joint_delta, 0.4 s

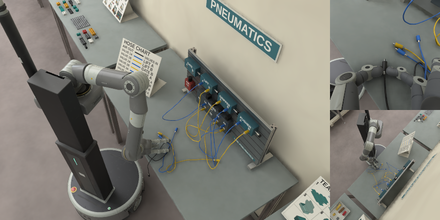R joints 86 72 -24 111 -73 -81 97, 118 -386 9, 72 5 -69, 21 -97 15, 6, tips 0 -17 157, 30 122 160, 0 13 161, -30 124 157. Torso joints 953. Base. Camera -719 -960 1515, 57 31 -76, 46 -89 -2

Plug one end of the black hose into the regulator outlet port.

R497481496513491497509494t500521486i500487509m500466474r500490508 B500500500
